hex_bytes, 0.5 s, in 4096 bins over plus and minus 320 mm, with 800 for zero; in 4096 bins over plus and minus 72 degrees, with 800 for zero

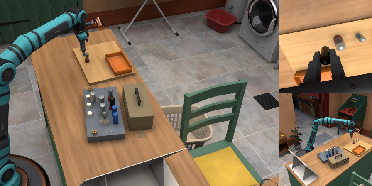R -281 1150 1642, 8 100 4, -44 0 90, 17. Base. Camera 1312, 4 67 74, 100 -5 0

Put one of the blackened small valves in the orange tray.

73B77E86E7DB72A7D6EB0800800800
